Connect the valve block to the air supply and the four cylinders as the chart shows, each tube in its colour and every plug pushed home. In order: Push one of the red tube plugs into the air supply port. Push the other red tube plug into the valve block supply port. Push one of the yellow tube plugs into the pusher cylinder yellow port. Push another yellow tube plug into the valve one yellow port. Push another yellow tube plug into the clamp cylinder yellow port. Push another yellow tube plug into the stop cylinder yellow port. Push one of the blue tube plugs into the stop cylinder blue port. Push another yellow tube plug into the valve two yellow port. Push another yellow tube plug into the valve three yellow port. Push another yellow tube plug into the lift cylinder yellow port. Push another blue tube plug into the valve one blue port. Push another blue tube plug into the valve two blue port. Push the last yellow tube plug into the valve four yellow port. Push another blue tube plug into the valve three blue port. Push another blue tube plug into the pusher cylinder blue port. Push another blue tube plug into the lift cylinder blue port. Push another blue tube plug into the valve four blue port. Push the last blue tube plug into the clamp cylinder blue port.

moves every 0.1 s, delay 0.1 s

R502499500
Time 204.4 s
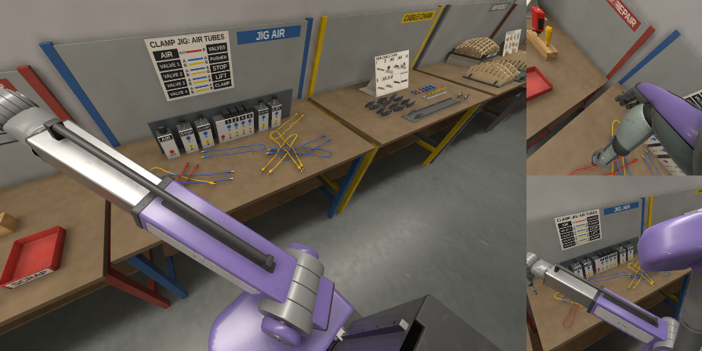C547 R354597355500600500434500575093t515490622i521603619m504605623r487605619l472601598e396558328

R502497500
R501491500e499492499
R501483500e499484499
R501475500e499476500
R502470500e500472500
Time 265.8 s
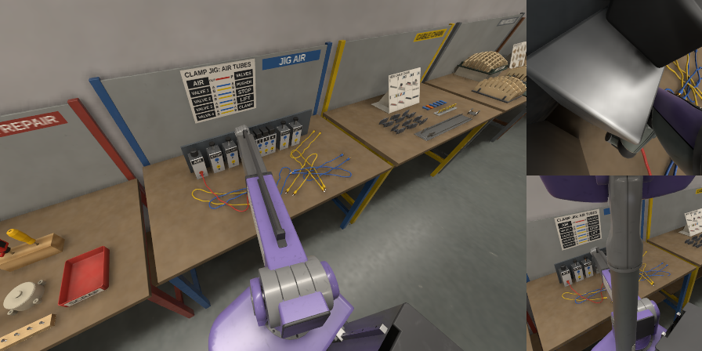C547 R478701468467593483583537542000t516537603i519559605m507532569r492529564l483531557e479641437

R497498503498502498500
R496499503500503500500
R497499503503500501500t503513491i504482487
R497500503504497502500
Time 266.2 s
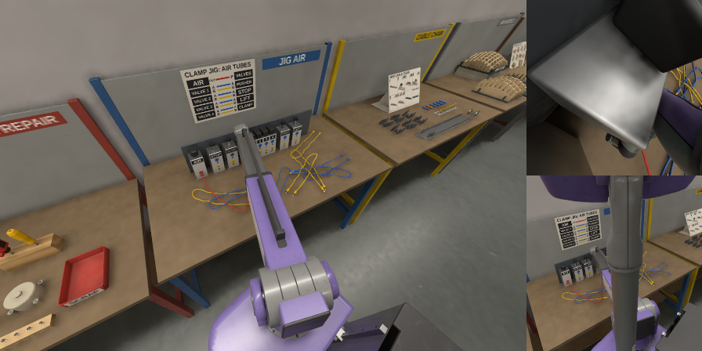C547 R477701468467593482584537539000t515537603i519559605m507532569r492529564l483531557e478642438

R498500504504495502500
R498500503503497502500
R497500503503500502500
R497499503501502501500
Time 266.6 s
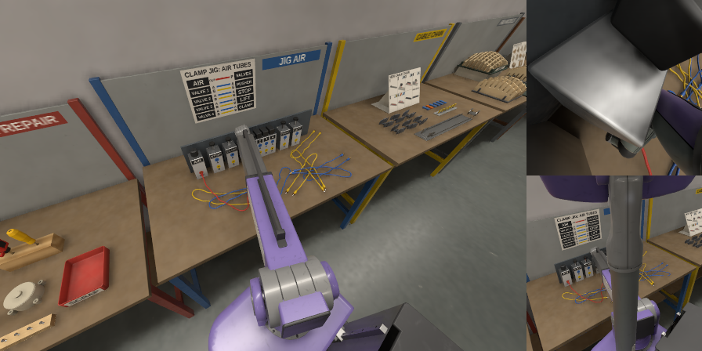C547 R477702469466593485582537544000t516537603i519559605m507532569r492529564l483531557e479642436

R497498503499501499500
R497497503497500498500
R497498504
hold
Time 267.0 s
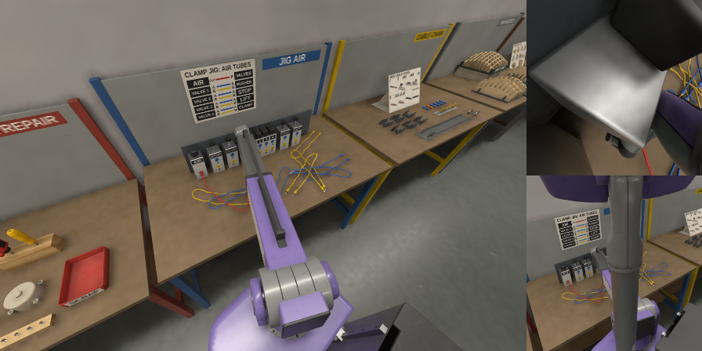C547 R477702469466593484583537542000t515537603i519559605m507532569r492529564l483531557e478642438

Rt504513492i504482486
hold
hold
R499498499
R502498495
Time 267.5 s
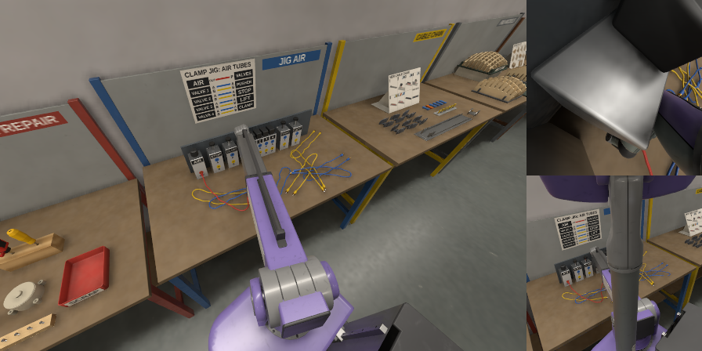C547 R477702469466593484583537542000t516537603i519559605m507532569r492529564l483531557e478642438

R502498495
hold
hold
hold
